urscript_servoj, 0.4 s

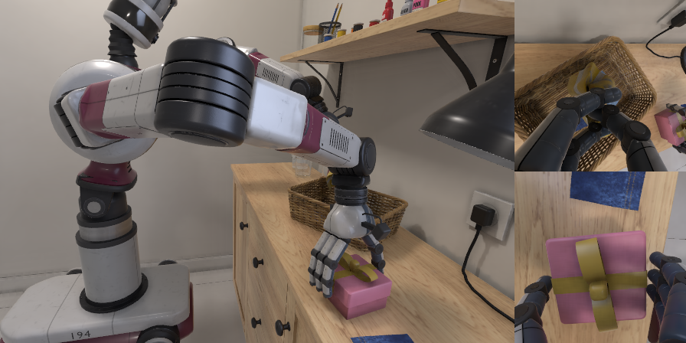R joints 122 58 54 95 89 74 27, 580 -423 46, 3 -17 -98, -99 -14 0, 119, tips 0 -69 145, 23 68 146, 0 67 146, -23 68 147. L joints 134 -5 47 68 -49 -36 137, 715 -112 198, 42 -35 -84, -23 -94 27, 0, tips 0 -7 140, 23 15 139, 0 -19 153, -23 15 139. Torso joints 150. Camera 289 -844 391, 22 93 -28, 98 -22 3
servoj([2.1260, 1.0081, 0.9462, 1.6582, 1.5606, 1.2979, 0.4789]) # right
rq_move(14) # right
set_thumb([0.000, -0.069, 0.145]) # right
set_index([0.023, 0.068, 0.146]) # right
set_middle([0.000, 0.067, 0.146]) # right
set_ring([-0.023, 0.068, 0.147]) # right
servoj([2.3410, -0.0902, 0.8260, 1.1817, -0.8629, -0.6317, 2.3847]) # left
rq_move(255) # left
set_thumb([0.000, -0.007, 0.140]) # left
set_index([0.023, 0.015, 0.139]) # left
set_middle([0.000, -0.019, 0.153]) # left
set_ring([-0.023, 0.015, 0.139]) # left
set_torso([0.150])

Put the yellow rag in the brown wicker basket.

servoj([2.2278, 1.0074, 0.9736, 1.6802, 1.6186, 1.4071, 0.4726]) # right
set_ring([-0.023, 0.067, 0.147]) # right
servoj([2.2649, -0.1446, 0.7852, 1.1191, -0.8657, -0.5832, 2.3842]) # left
set_thumb([0.000, -0.023, 0.127]) # left
set_index([0.023, 0.014, 0.138]) # left
set_middle([0.000, 0.018, 0.136]) # left
set_ring([-0.023, 0.014, 0.139]) # left
